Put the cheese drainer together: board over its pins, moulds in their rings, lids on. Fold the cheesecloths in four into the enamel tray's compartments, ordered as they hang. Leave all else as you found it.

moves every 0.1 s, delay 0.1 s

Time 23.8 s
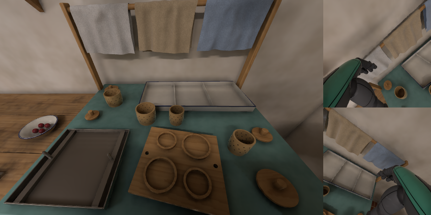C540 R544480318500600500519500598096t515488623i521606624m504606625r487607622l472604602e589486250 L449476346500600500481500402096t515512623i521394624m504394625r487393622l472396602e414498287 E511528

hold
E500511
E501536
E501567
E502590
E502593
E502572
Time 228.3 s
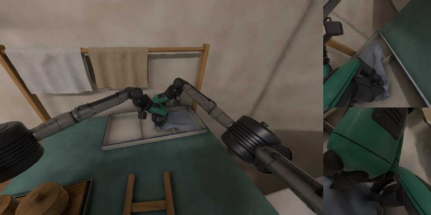C533 R496598386497597525400495507000t515537626i524550625m508551627r490541557l478541552e556557299 L499597359499599514404503473000t514462624i523451625m506452626r490458556l478458551e420551286 E494526

R504488502500499501500 L505487500
R502492501r500501500 L502493500
L501497500501500500500
hold
L501499499
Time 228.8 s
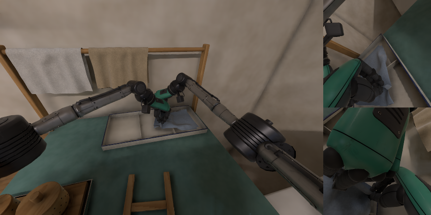C533 R498592386495596526400494505000t515540625i525551626m506547625r490543556l478541551e557555300 L501591359497599515404501473000t514462624i523451625m505452626r489457556l478458551e422548287 E494526

hold
hold
L500500500
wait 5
R500499500
hold
hold
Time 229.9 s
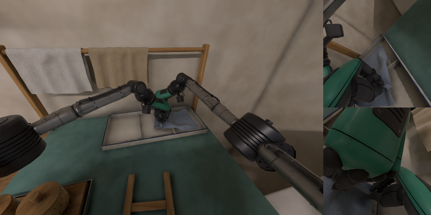C533 R498592387495596526400494506000t516541625i525551626m506547625r490543556l478541551e557555300 L501591359497599516404501473000t514462624i523451625m505452626r489457556l478458551e422548287 E494526

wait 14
R501499500 L501499500
R504496500 L504496501500499501500
R506493501501499501500 L507492501
R510488501 L513488502501499502500
R514485502501500501500 L517485503502499502500
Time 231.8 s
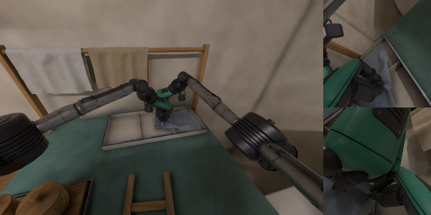C533 R500590387494596527400493505000t516541625i525551626m506547625r490543556l478541551e558554300 L503589359496599515404500472000t514462624i523451625m505452626r489457556l478458551e423547288 E494526

R516483502502500501500 L521483502503499503500
R518483503502500502500 L522482503503498503500
R520484503502500502500 L524484503503498503500e522485505
R522487504502501502500 L524489504502498503500e524487505
R523495504502501503500 L525496504503499503500e525491504
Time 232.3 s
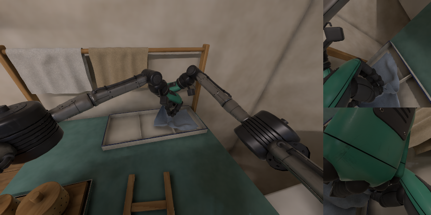C533 R509582388492595530401490505000t516541625i525551626m506547625r490543556l478541551e563553300 L514581361491598519405497469000t514462624i523451625m505452626r489457556l478458551e433541290 E494526

R524502505502501503500 L526503504503498503500
R525507506503501503500 L526507505503498503500
R525513505503501503500 L526512504503498503500
R526516505503501503500 L525515504503499502500
R524518505502501503500 L525517503503499502500
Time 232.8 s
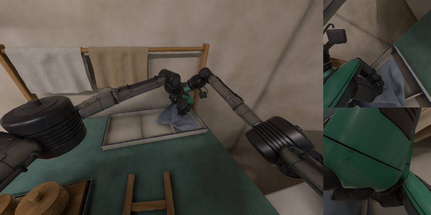C533 R521584391488593534401485506000t516541625i525551626m506547625r490543556l478541551e571556298 L526584364485596523406493466000t514462624i523451625m505452626r489457556l478458551e447539291 E494526

R523519505502501503500 L522518503503499502500
R521520505502501503500 L521520502503499502500
R519519505503502503500t500511496 L519520503503500502500
R516517504t500513496i497494498m500496498 L517519502502500502500
R513514502502501502500t500514495i497493497m499495497 L514516502502500501500
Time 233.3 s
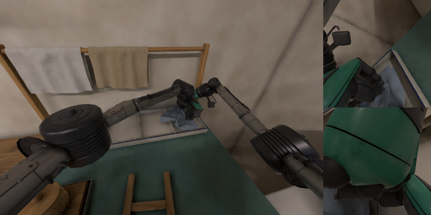C533 R531594394483591538403479508000t516541625i525552626m506547625r490543556l478541551e575561295 L537593366481594527407491465000t514462624i523451625m505452626r489457556l478458551e461542289 E494526

R509509501t501516494i497491496m499494497 L510512501
R504505501t501517493i497490496m499493496 L506507500501500500500
R501502501t501519493i497489496
Rt501516494i497490496m499494497 L501501499
Rt501517494i497489496
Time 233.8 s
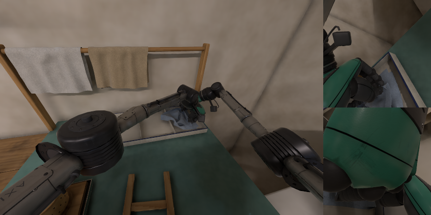C533 R535597394482590539403478508000t516542624i524553626m507546624r490543556l478541551e575562295 L540597367480594529407491464000t514462624i523451625m505452626r489457556l478458551e468545287 E494526

Rt501518492m499493496
Rt501518493
hold
Ri497488495m498495497
hold
